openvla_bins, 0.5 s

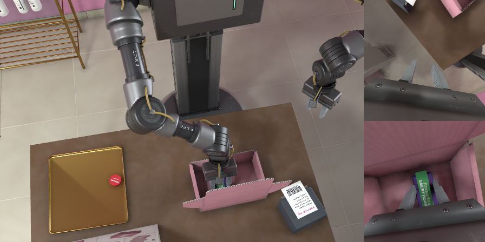R 138 235 1616, 10 74 66, -98 19 -6, 44. L 449 -36 1525, 6 57 82, -71 -55 43, 40. Base. Camera 2391, -4 -45 -89

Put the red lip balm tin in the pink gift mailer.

103 97 75 127 126 122 101 128 128 128 128 128 128 93 128 128 128
